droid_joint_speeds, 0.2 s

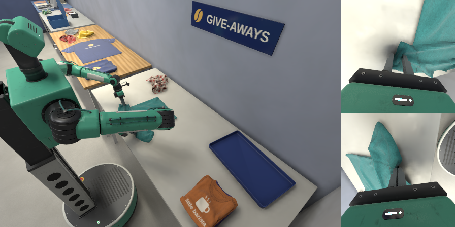R joints 75 18 -127 126 -153 87 36, 386 -61 29, 50 -3 -87, -87 -2 -50, 2. L joints 37 60 -63 110 72 -67 37, 472 270 24, 1 -30 -95, -12 -95 30, 25. Torso joints 707. Base. Camera 112 -840 950, 44 58 -69, 79 -61 0

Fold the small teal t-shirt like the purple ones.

[0.00, 0.00, 0.00, 0.00, 0.00, 0.00, 0.00, 0.96, 0.03, 0.03, 0.01, 0.03, 0.00, -0.05, 0.02, 0.70, 0.000, 0.000, 0.000, 0.00]
